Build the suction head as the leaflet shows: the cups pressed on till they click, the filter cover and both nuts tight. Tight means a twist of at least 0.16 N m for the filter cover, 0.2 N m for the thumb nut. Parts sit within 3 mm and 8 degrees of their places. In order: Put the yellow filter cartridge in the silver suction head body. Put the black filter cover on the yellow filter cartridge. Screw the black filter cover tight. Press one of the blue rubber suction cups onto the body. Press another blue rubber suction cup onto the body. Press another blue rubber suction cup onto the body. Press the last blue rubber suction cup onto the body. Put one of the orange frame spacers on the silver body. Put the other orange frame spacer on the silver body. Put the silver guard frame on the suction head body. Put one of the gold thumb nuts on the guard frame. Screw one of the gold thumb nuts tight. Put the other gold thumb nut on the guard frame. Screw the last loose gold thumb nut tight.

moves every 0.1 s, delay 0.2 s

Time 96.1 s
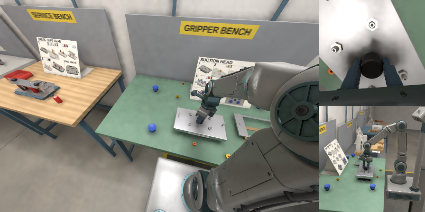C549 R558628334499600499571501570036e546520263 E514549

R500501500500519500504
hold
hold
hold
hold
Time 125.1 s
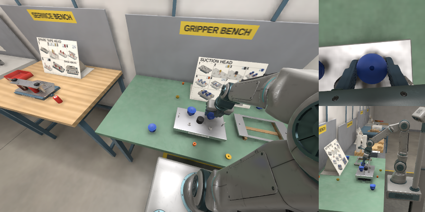C549 R574623340506596527597501476048e545519256 E514549

R500508501
R500509501
R500509501
hold
R500505500
R500502500
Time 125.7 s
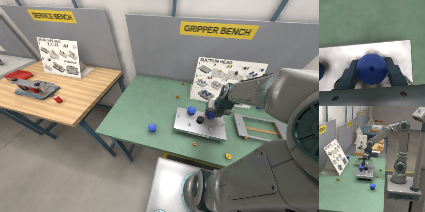C549 R575623341507596528597501475047e545519256 E514549

R500500500
R500498500
R500497500
R500496500
hold
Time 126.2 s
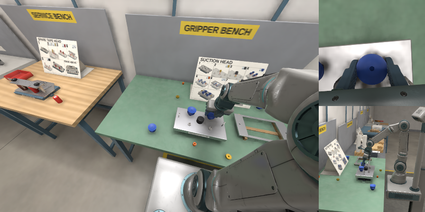C549 R574623340506596527597500475047e545519256 E514549

hold
hold
hold
R500502499
R500504499
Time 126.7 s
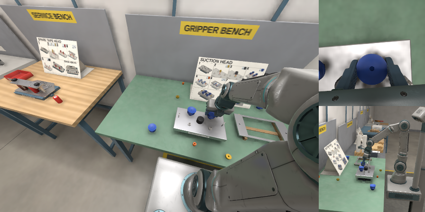C549 R574622340506596527597501476047e545519255 E514549

R500504500
R500504500
R500505500
R500506500
R500507501
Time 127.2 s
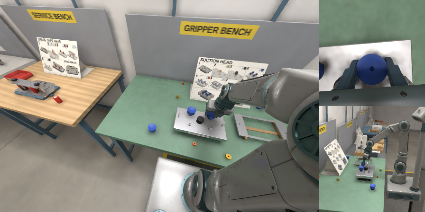C549 R575623340506596528597501475047e545519256 E514549

R500509501
hold
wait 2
R500507501
R500504500
R500502500
